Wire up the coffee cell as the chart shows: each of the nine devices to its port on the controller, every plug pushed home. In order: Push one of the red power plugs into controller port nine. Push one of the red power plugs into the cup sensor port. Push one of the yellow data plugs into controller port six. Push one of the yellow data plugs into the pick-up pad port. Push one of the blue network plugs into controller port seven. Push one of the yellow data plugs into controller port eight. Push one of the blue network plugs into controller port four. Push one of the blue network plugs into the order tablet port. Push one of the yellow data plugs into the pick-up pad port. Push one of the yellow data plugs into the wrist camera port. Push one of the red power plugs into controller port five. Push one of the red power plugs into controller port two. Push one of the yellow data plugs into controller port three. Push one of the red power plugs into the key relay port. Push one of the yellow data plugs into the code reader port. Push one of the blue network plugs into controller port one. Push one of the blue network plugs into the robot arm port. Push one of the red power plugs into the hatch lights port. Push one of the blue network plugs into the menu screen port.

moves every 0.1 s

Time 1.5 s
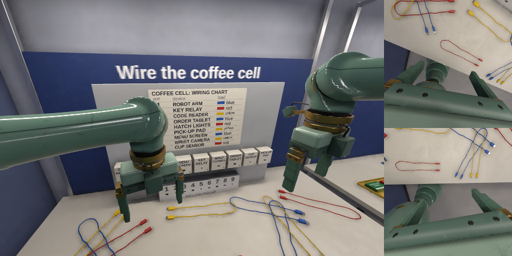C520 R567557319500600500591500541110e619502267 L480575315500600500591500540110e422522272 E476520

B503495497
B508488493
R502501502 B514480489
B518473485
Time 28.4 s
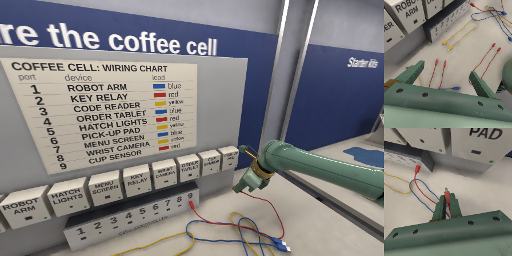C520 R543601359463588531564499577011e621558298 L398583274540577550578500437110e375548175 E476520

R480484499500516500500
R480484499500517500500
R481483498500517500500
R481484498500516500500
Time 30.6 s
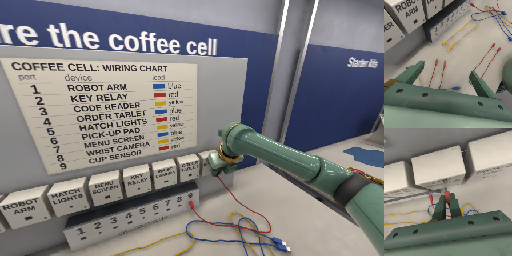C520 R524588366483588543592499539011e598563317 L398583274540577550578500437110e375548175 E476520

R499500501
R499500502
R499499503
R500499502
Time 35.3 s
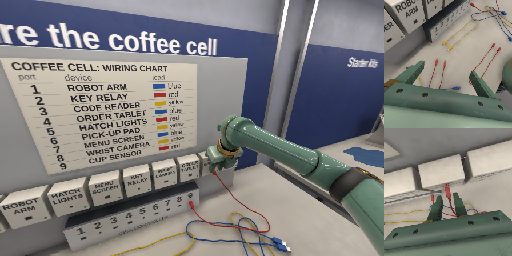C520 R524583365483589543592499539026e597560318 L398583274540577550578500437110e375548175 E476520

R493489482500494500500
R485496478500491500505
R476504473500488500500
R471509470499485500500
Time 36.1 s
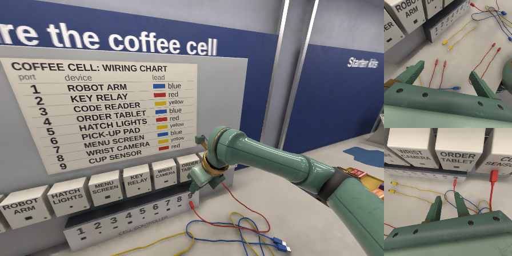C520 R504586342469589534572499570031e589564322 L398583274540577550578500437110e375548175 E476520

R467513466500483500500
R467513467500483500500e474516505
R467512470500483501500
R467513473499484501500
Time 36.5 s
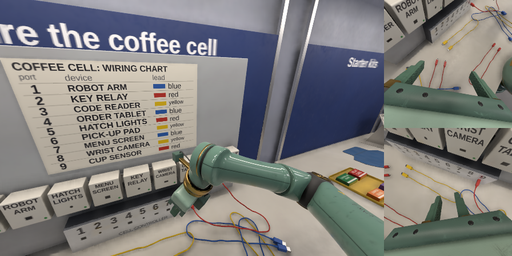C520 R490592328461589525552498585031e578570324 L398583274540577550578500437110e375548175 E476520

R467513478500484501500
R465514482500484501500
R465514485500485501500e469520497
R466514487500485501500
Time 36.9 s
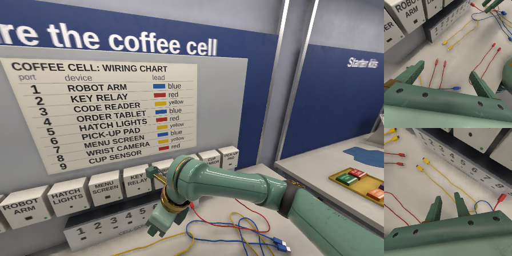C520 R475598320456589515531499595031e565577324 L398583274540577550578500437110e375548175 E476520

R466514488500485501500
R466514489500485501500
R466514489500485502500
R465515488501485502500
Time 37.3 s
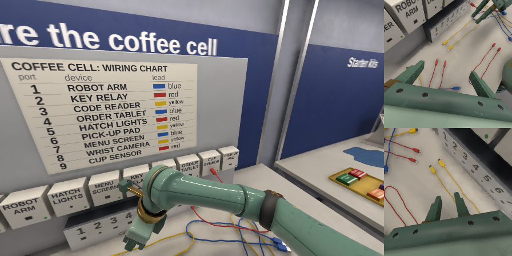C520 R460605315453588504508500600031e553583321 L398583274540577550578500437110e375548175 E476520

R465515488501485502500e470515488
R466514488500486501500
R467515488500486501500
R468515489500486502500
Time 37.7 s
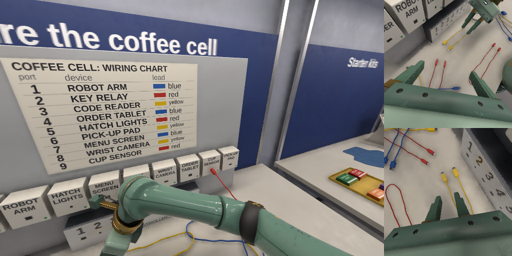C520 R446611310452588494487500599031e540588316 L398583274540577550578500437110e375548175 E476520

R472516492500488502500
R478516495500490501500
R486515498500494501500
R492513501500497501500
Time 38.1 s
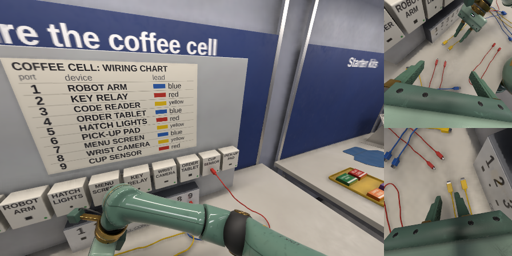C520 R436618307452587486472500596031e531590311 L398583274540577550578500437110e375548175 E476520

R497509503
R499506503
hold
hold
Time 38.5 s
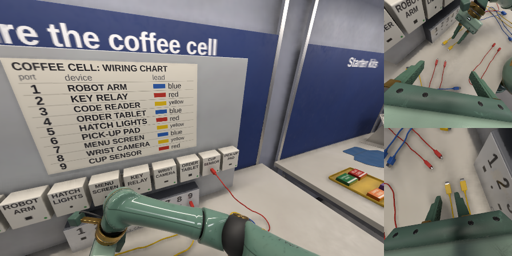C520 R435621308452587486471500596031e531591310 L398583274540577550578500437110e375548175 E476520

R500500500
hold
E502502
E516518
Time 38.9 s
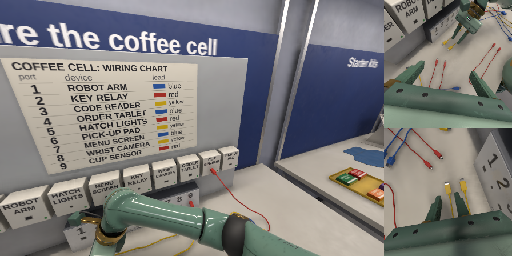C520 R435621308452587486471500596031e531591310 L398583274540577550578500437110e375548175 E476520

E540546
E564574
E575587
E566576
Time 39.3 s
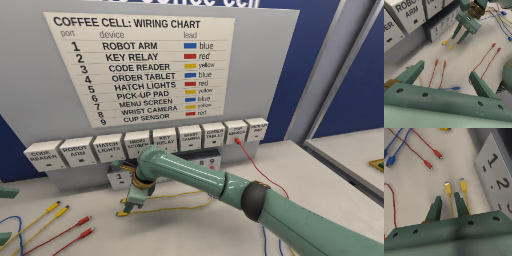C534 R453616322450587497493499600031e548586303 L410578297550577540562500422110e366543205 E489534

E542549
hold
hold
hold
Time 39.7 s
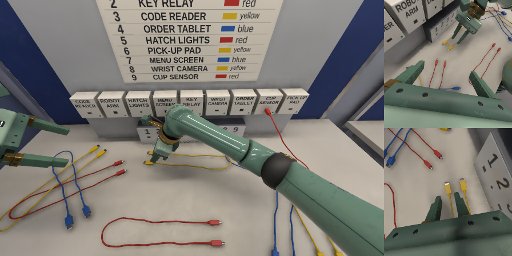C544 R467613330450587504507499600031e558583298 L421575311556577532550500413110e364540227 E497544

hold
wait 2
R499501500
R498503500
R496507500
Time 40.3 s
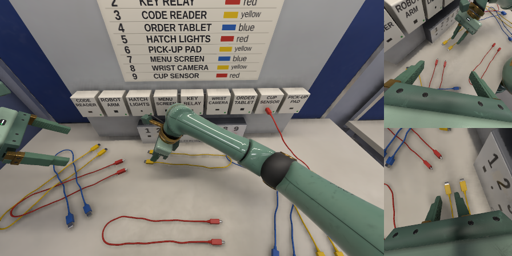C544 R467613330450587504507499600031e558583297 L421575312556577532550500413110e364540227 E497544

R494510500
R492513500
R491514500
R492514500500501500500
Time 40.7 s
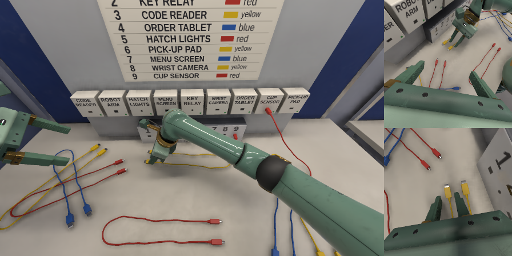C544 R464619330450587504507500600031e555584296 L421575312556577532550500413110e364540227 E497544

R494513501
R495509500
R496507500
R497505500
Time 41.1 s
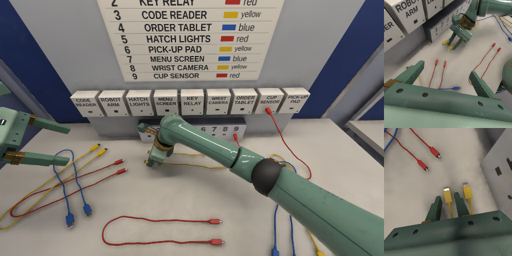C544 R461623331450587504508500600031e552586295 L421575312556577532550500413110e364540227 E497544

R498503499
hold
hold
R500499500
hold
